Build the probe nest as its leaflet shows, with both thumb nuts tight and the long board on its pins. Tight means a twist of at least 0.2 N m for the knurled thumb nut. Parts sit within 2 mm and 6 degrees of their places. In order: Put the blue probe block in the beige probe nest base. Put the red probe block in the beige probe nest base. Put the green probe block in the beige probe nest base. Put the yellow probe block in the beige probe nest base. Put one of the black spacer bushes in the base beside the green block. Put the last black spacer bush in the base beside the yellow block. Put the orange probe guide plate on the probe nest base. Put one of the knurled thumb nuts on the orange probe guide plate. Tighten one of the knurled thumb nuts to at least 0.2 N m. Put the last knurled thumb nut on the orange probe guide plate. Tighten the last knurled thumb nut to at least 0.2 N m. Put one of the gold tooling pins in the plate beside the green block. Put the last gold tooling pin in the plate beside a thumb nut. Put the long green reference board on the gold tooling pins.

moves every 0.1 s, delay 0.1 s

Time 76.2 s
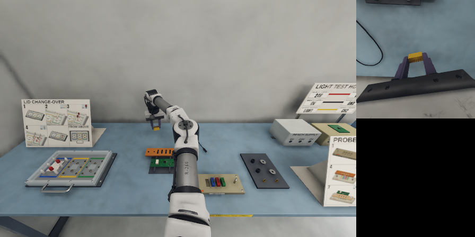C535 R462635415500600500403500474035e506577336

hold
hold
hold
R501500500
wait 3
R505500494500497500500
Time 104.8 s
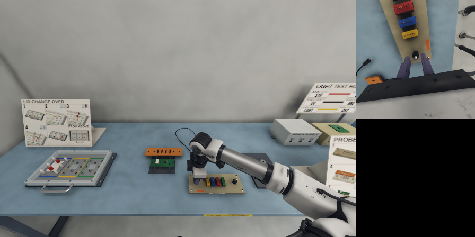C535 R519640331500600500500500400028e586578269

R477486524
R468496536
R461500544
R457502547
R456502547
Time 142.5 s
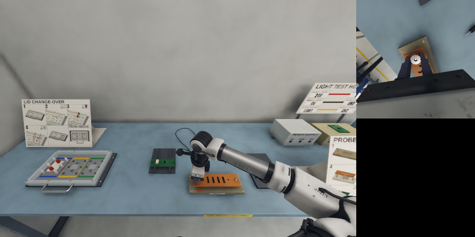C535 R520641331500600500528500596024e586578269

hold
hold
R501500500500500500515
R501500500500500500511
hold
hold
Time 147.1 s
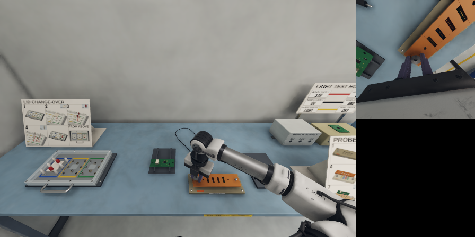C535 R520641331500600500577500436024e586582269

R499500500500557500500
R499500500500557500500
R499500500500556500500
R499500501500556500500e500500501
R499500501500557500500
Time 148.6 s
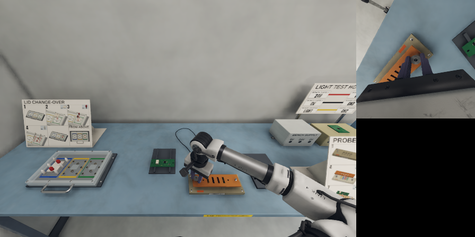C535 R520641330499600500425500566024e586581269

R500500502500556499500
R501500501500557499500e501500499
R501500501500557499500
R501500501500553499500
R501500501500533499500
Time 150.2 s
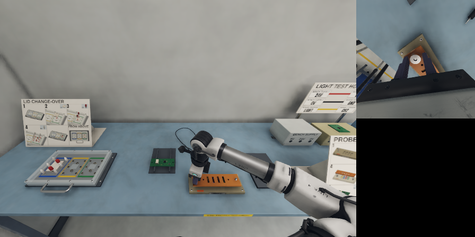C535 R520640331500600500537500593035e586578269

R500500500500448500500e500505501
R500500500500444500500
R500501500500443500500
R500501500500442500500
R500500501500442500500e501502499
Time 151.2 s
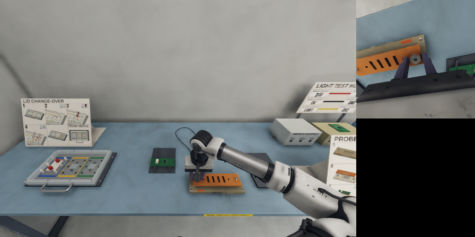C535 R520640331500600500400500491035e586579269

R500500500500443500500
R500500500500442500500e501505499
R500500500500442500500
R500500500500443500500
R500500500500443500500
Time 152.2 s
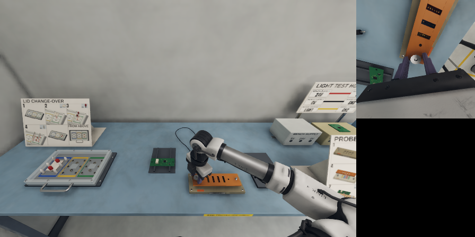C535 R520640331500600500561500421035e586580269

R500500500500455500479
R500500500500478500500e500505501
hold
hold
hold
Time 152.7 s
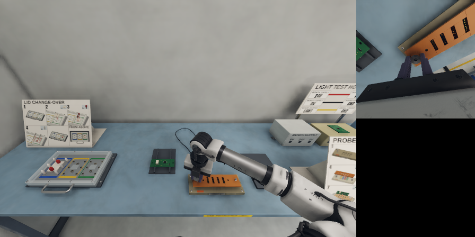C535 R520641331500600500593500462024e586583269

hold
R499501500500512500500
R499501500500533500500
R499501500500548500500
R499501500500552500500
R499501500500553500500
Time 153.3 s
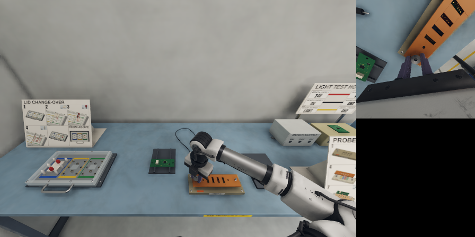C535 R520641331500600500570500428024e586583269

R499501500500553500500
R499501501500553500500
R499501501500553500500
R499501501501553500500e499502501
R499501501501553500500
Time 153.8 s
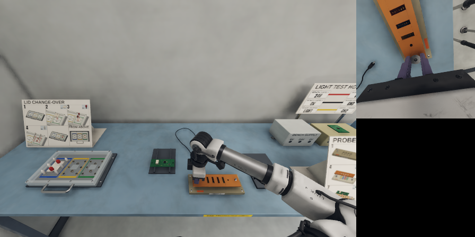C535 R520641331500600500480500402024e586581269

R499501501501553500500
R499501501501553500500
R499501501501553500500
R499501502500553500500
R499501502500553500500e500501501
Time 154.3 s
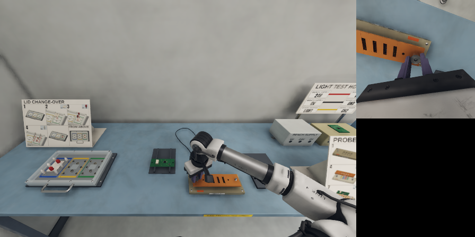C535 R520641330500600500408500461024e586581269

R500501502501553500500
R500501502501554499500
R500501502501554499500
R500501502501542500500e499501501
R500501501500521500500
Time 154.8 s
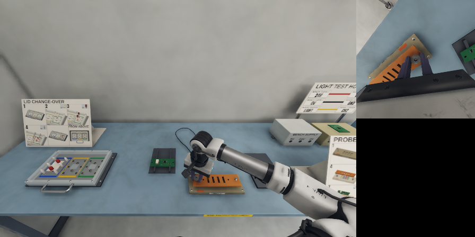C535 R520641331500600500416500555024e586579269

hold
hold
R500501501500513500500
R500501501500525500500
R500501501500530500500
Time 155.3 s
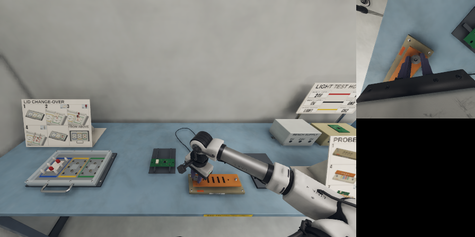C535 R519641330500600500433500574024e586580269

R500501501500529500500
R500501501500519500500
hold
hold
R501501501500513499500
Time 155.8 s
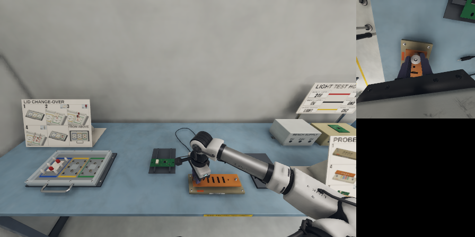C535 R519641331499600500465500594024e586579269

R501501501500525499500e500503501
R501501501500530500500
R500501501500529500500
R500501501500519500500
hold
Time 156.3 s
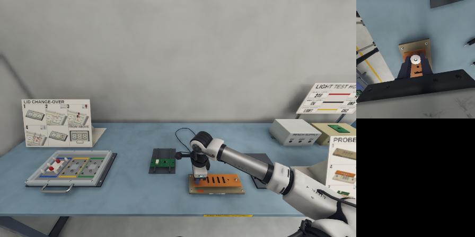C535 R519641331500600500503500600024e586580269

hold
R501501501500501500514
R501501501500501500511
hold
hold
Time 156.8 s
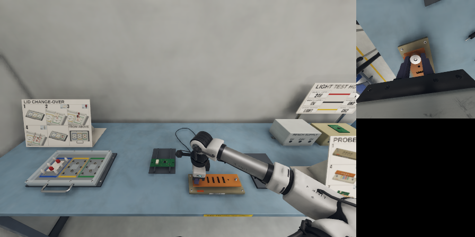C535 R520641331500600500509500600035e586580269

R500500500500496500500
R499500499500478500500
R500500500500459500500
R500500500500450500500
R500500500500448500500
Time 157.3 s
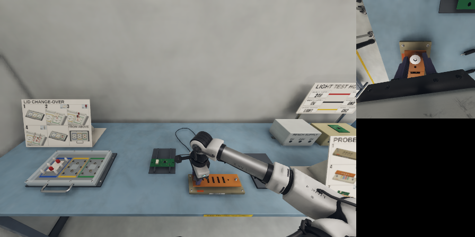C535 R520641331500600500469500595035e586580269

R500500500500447500500e501503499
R500500500500447500500
R500500500500448500500
R500499500500451500479
R500500500500469500500
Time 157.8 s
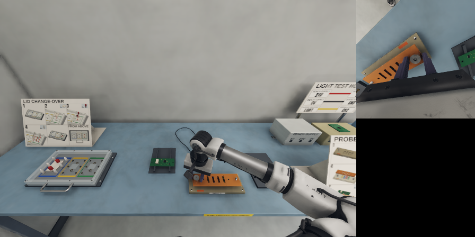C535 R520640331500600500404500527035e586580269

hold
hold
hold
R500500500500500501500
R500500500500502501500
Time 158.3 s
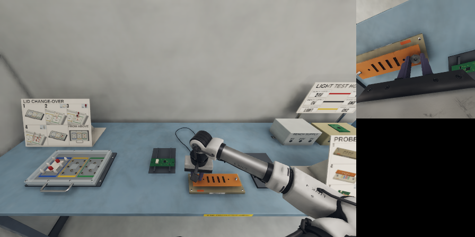C535 R520640331500600500400500509024e586579269

R500500500500513500500
R500500500500524500500
R500500500500529500500e500501500
R500500500500528500500
R499500500500518500500
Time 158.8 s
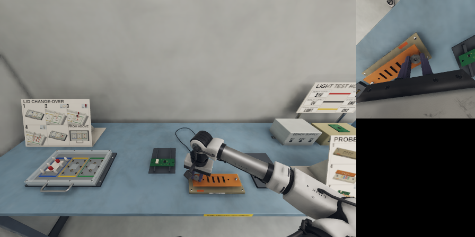C535 R520641331500600500409500542024e586580269

R499500500500508500500
hold
hold
R499500500500500500514
R499500500500500500510
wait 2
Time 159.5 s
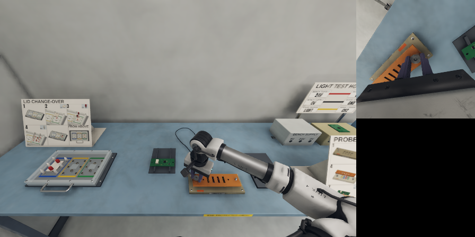C535 R520641331500600500414500551024e586580269

hold
hold
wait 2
R501491500
R502482500500499500503
R507478501500496500500
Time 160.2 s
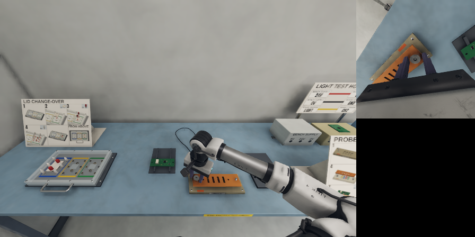C535 R520639331500600500414500551034e586579269

R514480502500490500500
R526488504500482500500
R537496505500475500500
R546501506500468500500e505511475
R552501507500464500500
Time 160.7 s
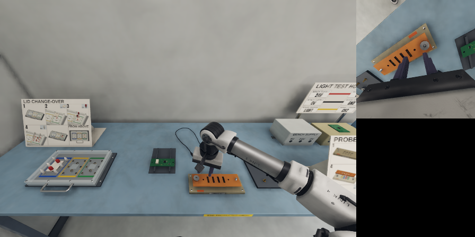C535 R530631332500600500404500528037e587576262

R554502507500463500500
R554502507500462500500
R554502507500462500500
R554502507500462499500
R554502507500462499500
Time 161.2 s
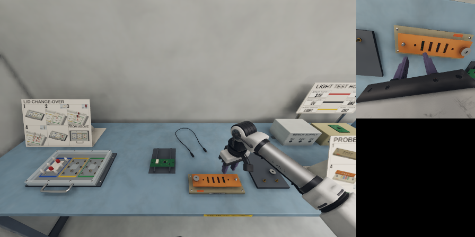C535 R559632336499600500408499461037e589581250

R554501508500462500500
R555501508501462500500
R555501507501462499500
R554501507500462499500
R552501508500462499500
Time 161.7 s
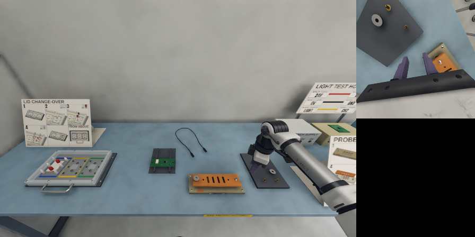C535 R589633339499600500455500411037e589581249

R548501508500465499500
R543501506500470499500
R535502505500476499500
R527504504500481499500
R516510503500488500500
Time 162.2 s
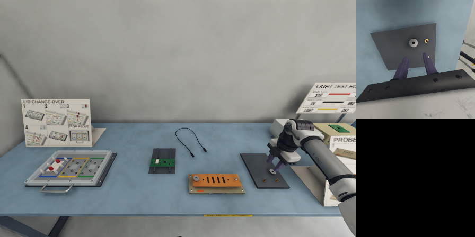C535 R613634342499600500513500401037e588581255

R507515502500495500500
R502514501501498499500
R500509501
R500505500500500500500
R499503500
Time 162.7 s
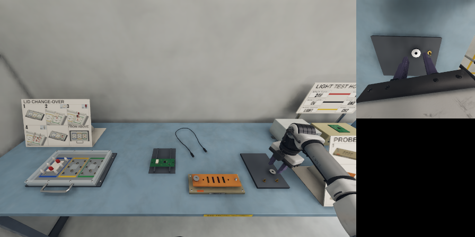C535 R618640343500600500524500403037e588584257

hold
R500501500
hold
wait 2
R501505499
R502511498
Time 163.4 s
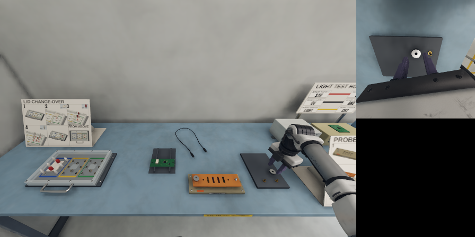C535 R618641343500600500524500403037e588584257

R501515499
R500516500e499512498
R500512500
R501507500
R500504500
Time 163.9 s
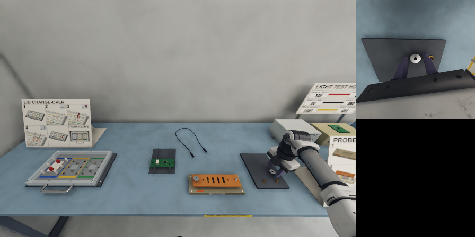C535 R618649342500600500524500403037e588589257

hold
hold
R501499500500500500476
hold
R500500500
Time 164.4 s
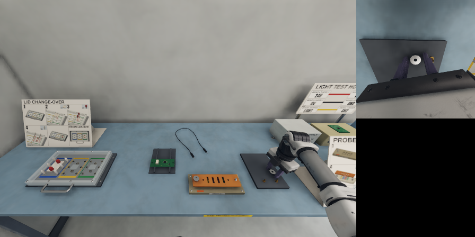C535 R618650342500600500524500403037e588590257

hold
hold
hold
R500499500
R500492500
R500483500
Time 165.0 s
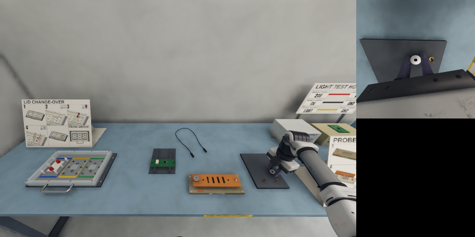C535 R618649342500600500524500403025e588589257

R500476500
R500474500
R500479500
R500487500
R500494500
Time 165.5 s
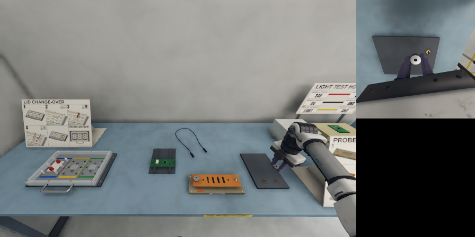C535 R618638342500600500524500403025e588584257

hold
hold
R493500498500495500500
R484499496500489500500
R474498494500481500500
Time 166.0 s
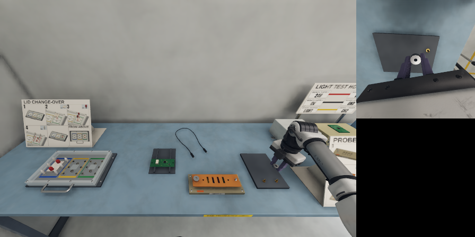C535 R616637342500600500529500404025e588583256

R465497492500475500500
R456496490499469500500
R451496489499464500500
R449496488499462501500
R448496488499463501500
